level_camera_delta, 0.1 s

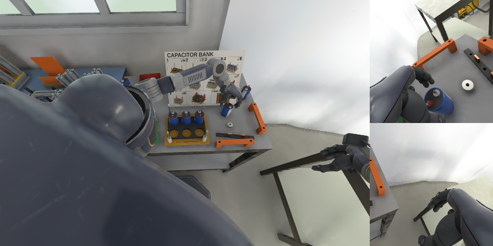R 447 409 96, -7 99 10, 80 0 60, 57, tips 15 11 125, 24 83 125, 6 83 125, -10 40 66, -22 40 59. L 243 539 429, 0 99 -13, -100 0 3, 65, tips 15 -7 124, 23 -87 125, 6 -87 125, -10 -40 66, -22 -40 59. Base. Head 43 60. Camera 625, 0 86 50, 100 0 0

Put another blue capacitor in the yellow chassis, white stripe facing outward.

R500500500500500500501t500500500i501500500m500500500r500501499l501500499 L500509501500500500501t500500500i500500500m500500500r500500500l500500500 B500500500 E499500
